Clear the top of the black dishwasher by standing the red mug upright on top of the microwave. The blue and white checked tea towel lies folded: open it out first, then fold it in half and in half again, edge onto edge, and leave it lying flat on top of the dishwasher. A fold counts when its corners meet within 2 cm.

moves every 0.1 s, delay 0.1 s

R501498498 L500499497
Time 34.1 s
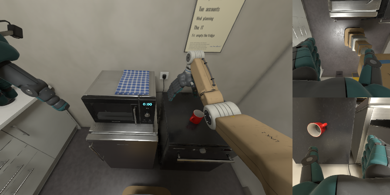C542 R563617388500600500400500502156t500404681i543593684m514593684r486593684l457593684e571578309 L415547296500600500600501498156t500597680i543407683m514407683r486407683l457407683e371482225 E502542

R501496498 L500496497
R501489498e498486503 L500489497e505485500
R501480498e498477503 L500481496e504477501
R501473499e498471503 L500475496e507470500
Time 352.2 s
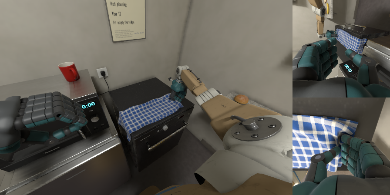C540 R563643424501600505583496556000t500485680i543511684m514511684r486511684l457511684e573578338 L438565300568551552463586465026t500527680i543476683m514476683r486476683l457476683e380598218 E469539

R507484501505500496500t500506500i500495500m500495500l500495500
R509484503506500496500t500505500i500495500m500495500l500495500
R507488502505500497500t500505500i500494500m500494500l500494500
R504494500t500506498i500497499m500497499r500497499l500497499
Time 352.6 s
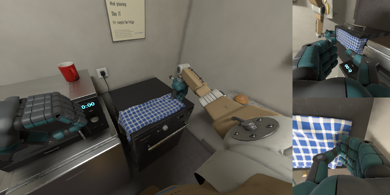C540 R565638426506599512583489555000t500489681i543509684m514509684r486509684l457509684e577579336 L438565300568551552462586465026t500527680i543476683m514476683r486476683l457476683e380597217 E469539

Rt500514493i500493497m500493497r500493497l500493497
Rt500521488i500489495m500489495r500489495l500489495
Rt500498500i500499500m500499500r500499500l500499500
Rt500501499i500499500m500499500r500499500l500499500
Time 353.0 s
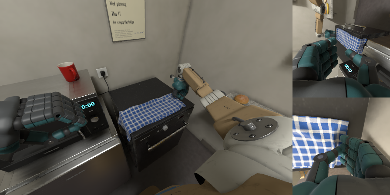C540 R566637426507599514582487555000t500492680i543507683m514507683r486507683l457507683e578579335 L438565300568551552463586465026t500527680i543476683m514476683r486476683l457476683e380597217 E469539

Rt500503498
Rt500503498m500498499r500498499
Rt500502499m500499499r500499499
Rt500501500i500499500l500499500
Rt500501500m500500499r500500499
Rt500501500
Rt500501500
hold
Rm500499500r500499500
hold
hold
Ri500500499l500500499
Rt500501500m500500499r500500499
hold
hold
Rt500501499i500499500m500499500r500499500l500499500
Rt500501499
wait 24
R498497497499501500500
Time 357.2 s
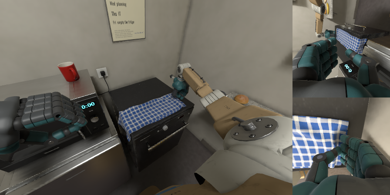C540 R566637426507599514582487555000t500490680i543507684m514507684r486507684l457507684e578579335 L438565300568551552463586465026t500527680i543476683m514476683r486476683l457476683e380597217 E469539

R497496496t500496500i500505500m500505500r500505500l500505500
R495496495498501501500t500483501i500514500m500511500r500511500l500514500
R496496494t500474501i500519500m500527501r500527501l500519500
R495496495498500501500t500477500i500524500m500519500r500519500l500524500
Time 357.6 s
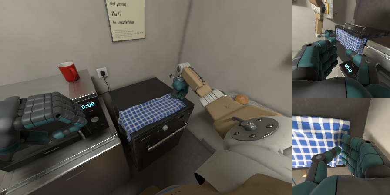C540 R565636425506599511583489554006t500483681i543515684m514515684r486515684l457515684e578578336 L438565300568551552463586465026t500527680i543476683m514476683r486476683l457476683e380597217 E469539

R496496495498501501500t500481500i500518500m500515500r500515500l500518500
R495496496t500488499m500510499r500510499
R496496495499501501500
R496496495498500501500
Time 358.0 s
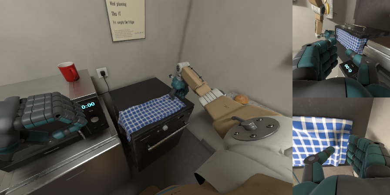C540 R563636424505599509584491554047t500462681i543535684m514535684r486535684l457535684e577578336 L438565300568551552463586465026t500527680i543476683m514476683r486476683l457476683e380598217 E469539

R496496495498500501500
R495496495498501501500
R495496495
R495496495499501500500
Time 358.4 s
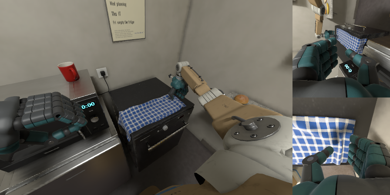C540 R561635423504600506585494553051t500460680i543537684m514537684r486537684l457537684e576577337 L438565300568551552463586465026t500527680i543476683m514476683r486476683l457476683e380598217 E469539

R496498495498501501500
R498502497
R499507497
R500511497
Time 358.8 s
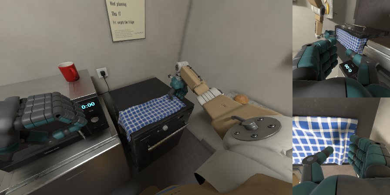C540 R560636422503600504585495552051t500460680i543537684m514537684r486537684l457537684e575577337 L438565300568551552463586465026t500527680i543476683m514476683r486476683l457476683e380597217 E469539

R500511498
R500511498
R500509498
R500508498
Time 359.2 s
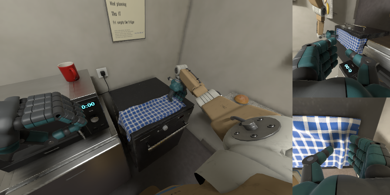C540 R560642422503600504585496552051t500460680i543537684m514537684r486537684l457537684e574579337 L438565300568551552463586465026t500527680i543476683m514476683r486476683l457476683e380598217 E469539

R500506498
R500506498
R501507498t500502501i500497500m500497500r500497500l500497500
Rt500504501i500495500m500495500r500495500l500495500
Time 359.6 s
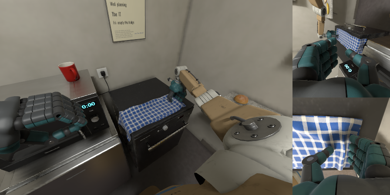C539 R560643423502600504585496553050t500461680i543537684m514537684r486537684l457537684e573580338 L438565300568551553463586465026t500527680i543476683m514476683r486476683l457476683e380598218 E469539

Ri500495500m500495500r500495500l500495500
R501506498501500498500t500504501i500495500m500495500r500495500l500495500
Rt500498501i500495500m500495500r500495500l500495500
Ri500495500m500495500r500495500l500495500
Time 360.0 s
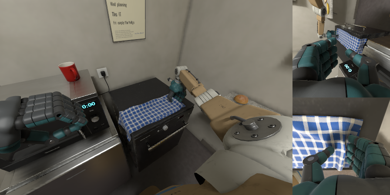C539 R560643423501600503585497553042t500463680i543531684m514531684r486531684l457531684e572579338 L438566301568551553463586465026t500527680i543476683m514476683r486476683l457476683e381598219 E469539

Ri500495500m500495500r500495500l500495500
Ri500495500m500495500r500495500l500495500
Ri500495500m500495500r500495500l500495500
Ri500495500m500495500r500495500l500495500
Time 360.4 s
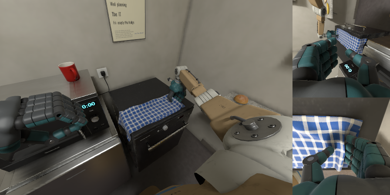C539 R560643423501600503585497553037t500462680i543525684m514525684r486525684l457525684e572579338 L438565301568551553463586465026t500527680i543476683m514476683r486476683l457476683e380598219 E469539

Ri500495500m500495500r500495500l500495500
Ri500495500m500495500r500495500l500495500
Ri500495500m500495500r500495500l500495500
Ri500495500m500495500r500495500l500495500
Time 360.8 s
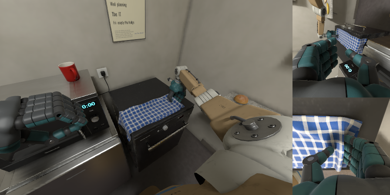C539 R560643423502600503585497553032t500462680i543519683m514519683r486519683l457519683e572579338 L438565301568551553463586465026t500527680i543476683m514476683r486476683l457476683e380598219 E469539

Ri500495500m500495500r500495500l500495500
Ri500495500m500495500r500495500l500495500
Ri500495500m500495500r500495500l500495500
Ri500495500m500495500r500495500l500495500
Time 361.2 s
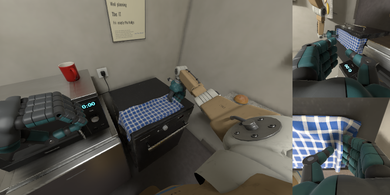C539 R560643423502600503585497553026t500462680i543514683m514514683r486514683l457514683e572579338 L438565300568551553463586465026t500527680i543476683m514476683r486476683l457476683e380598219 E469539

Ri500495500m500495500r500495500l500495500
Ri500495500m500495500r500495500l500495500
Ri500495500m500495500r500495500l500495500
Ri500495500m500495500r500495500l500495500
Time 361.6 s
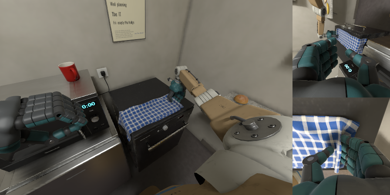C539 R560643423502600503585497553020t500461680i543508683m514508683r486508683l457508683e572579338 L438565300568551553463586465026t500527680i543476683m514476683r486476683l457476683e380598219 E469539

Rt500504499i500499499m500499499r500499499l500499499
Rt500514497i500496498m500496498r500496498l500496498
Rt500522494i500493496m500493496r500493496l500493496
Rt500522494
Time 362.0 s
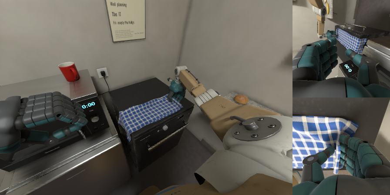C539 R560643423502600503585497553011t500466679i543504682m514504682r486504682l457504682e572579338 L438565300568551553463586465026t500527680i543476683m514476683r486476683l457476683e380598219 E469539

Ri500494498m500494498r500494498l500494498
Rt500512497i500495499m500495499r500495499l500495499
Rt500512497m500495499r500495499
R501500497i500495499m500495499r500495499l500495499
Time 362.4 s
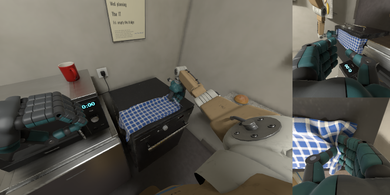C539 R560644423503600504585495553000t500475677i543499681m514499681r486499681l457499681e572580338 L438565300568551552463586465026t500527680i543476683m514476683r486476683l457476683e380598219 E469539

R502496498t500513496
R504491500502500499500t500514496
R506487501504500498500
R508485501506500497500t500514496
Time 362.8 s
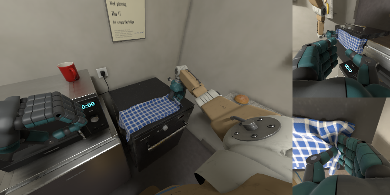C540 R561642423504600505585494553000t500476677i543499681m514499681r486499681l457499681e573579337 L438565300568551552463586465026t500527680i543476683m514476683r486476683l457476683e380598218 E469539

R509487502505500497500
R507491502
R502495500501500500500t500514495
hold
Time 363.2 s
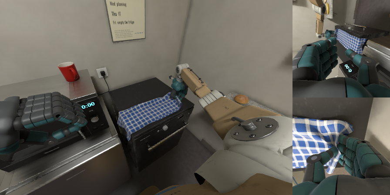C540 R564638424507599511584488552000t500477678i543499682m514499682r486499682l457499682e577579336 L438565300568551553463586465026t500527680i543476683m514476683r486476683l457476683e380597218 E469539

hold
hold
R500498498
hold
hold
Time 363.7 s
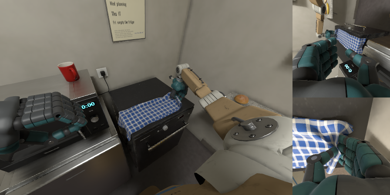C540 R564638424507599511584488552000t500477678i543499682m514499682r486499682l457499682e577580335 L438565300568551552463586465026t500527680i543476683m514476683r486476683l457476683e380597217 E469539

hold
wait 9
R506498502502500499500
R512499506504500498500
R515499507504501497500
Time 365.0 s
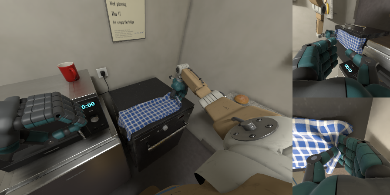C540 R565638425507599512584487552000t500477678i543499682m514499682r486499682l457499682e577579335 L438565300568551552463586465026t500527680i543476683m514476683r486476683l457476683e380598217 E469539

R515499507504500497500
R516498509505500497500
R516499508505500497500
R515499507504500498500
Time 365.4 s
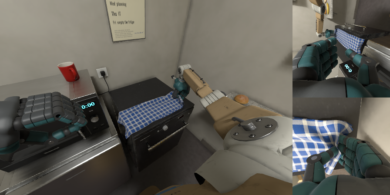C540 R572639429511598518584481551000t500477678i543499682m514499682r486499682l457499682e579579335 L438565300568551552463586465026t500527680i543476683m514476683r486476683l457476683e380598217 E469539

R513499506504500498500
R507498503
hold
hold
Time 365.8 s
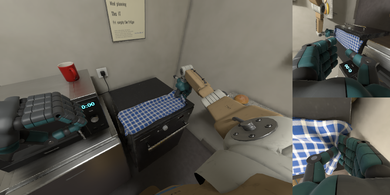C540 R577639433514597522583477550000t500477678i543499682m514499682r486499682l457499682e579578335 L438565300568551552463586465026t500527680i543476683m514476683r486476683l457476683e380597217 E469539

hold
hold
hold
hold
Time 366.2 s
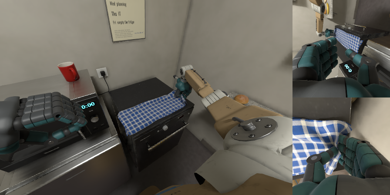C540 R577639433514596522583476550000t500477678i543499682m514499682r486499682l457499682e580578335 L438565300568551552463586465026t500527680i543476683m514476683r486476683l457476683e380597217 E469539

hold
hold
hold
hold
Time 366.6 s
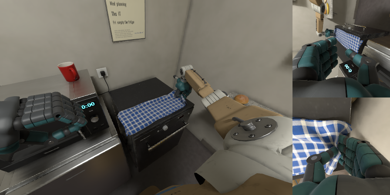C540 R577639433514596522583476550000t500477678i543499682m514499682r486499682l457499682e580578335 L438565300568551552463586465026t500527680i543476683m514476683r486476683l457476683e380597217 E469539

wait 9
R503491495499500502500
R506486492497500504500
R509484489496500505500
R509486487495500506500
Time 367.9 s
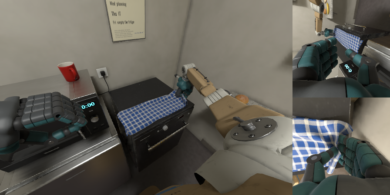C540 R578636431510598520584481551000t500477678i543499682m514499682r486499682l457499682e582577335 L438565300568551552463586465026t500527680i543476683m514476683r486476683l457476683e380597217 E469539

R508491484494500505500
R506496483495500504500
R502501482495500503500
R500502483496500503500
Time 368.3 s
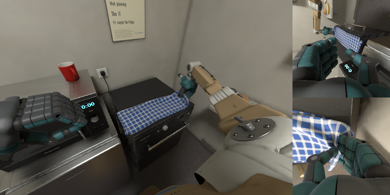C540 R581634425504599512585490552000t500477678i543499682m514499682r486499682l457499682e586574334 L438565300568551552463586465026t500527680i543476683m514476683r486476683l457476683e379597217 E469539

R498503483496500502500
R496503485497500501500
R494504486498500501500
R493505487498500500500
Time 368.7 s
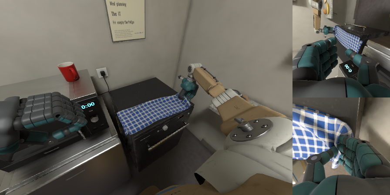C540 R580637419501600507585495552000t500477678i543499682m514499682r486499682l457499682e589575331 L438565300568551552463586465026t500527680i543476683m514476683r486476683l457476683e379597217 E469539

R493506488498500500500
R492506490
R492506491498500501500
R493504493
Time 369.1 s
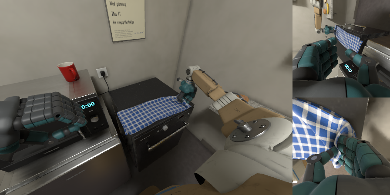C540 R577640415501600505585496553000t500477678i543499682m514499682r486499682l457499682e591578329 L438565300568551552463586465026t500527680i543476683m514476683r486476683l457476683e379597217 E469539

R495501495
hold
R500499498
hold
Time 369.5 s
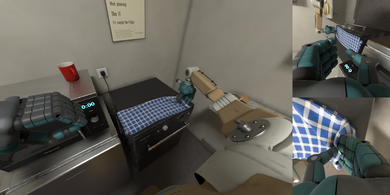C540 R575641414501600504585497553000t500477678i543499682m514499682r486499682l457499682e590579329 L438565300568551552463586465026t500527680i543476683m514476683r486476683l457476683e380598218 E469539

hold
hold
hold
R499498498500505500500
R499498497500510500500
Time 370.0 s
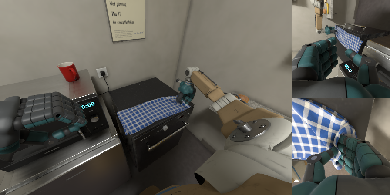C540 R575641414501600504585498552000t500477678i543499682m514499682r486499682l457499682e590579329 L438565300568551552463586465026t500527680i543476683m514476683r486476683l457476683e380598218 E469539

R499498497500512500500
R500498496500513501500
R499498496500513501500
R499498496500512501500
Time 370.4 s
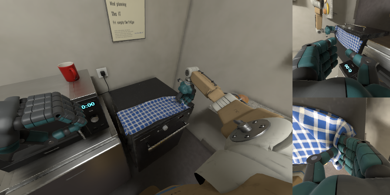C540 R575642413500600503593499535000t500477678i543499682m514499682r486499682l457499682e590579329 L438565300568551552463586465026t500527680i543476683m514476683r486476683l457476683e380598217 E469539

R499499496500508501500
R499501497499504502500
R499503497498502502500
R498503497498501502500
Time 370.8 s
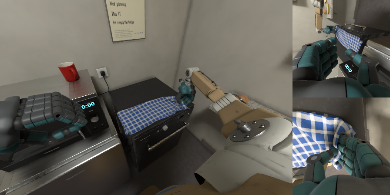C540 R575642412498600502597501526000t500477678i543499682m514499682r486499682l457499682e590579329 L438565300568551552463586465026t500527680i543476683m514476683r486476683l457476683e379598218 E469539

R500501497t500511497i500501499m500501499r500501499l500501499
R502500498t500506501i500511501m500511501r500511501l500511501
R503500498t500500502i500513500m500513500r500513500l500513500
R504500499t500501503i500515502m500516502r500516502l500516502
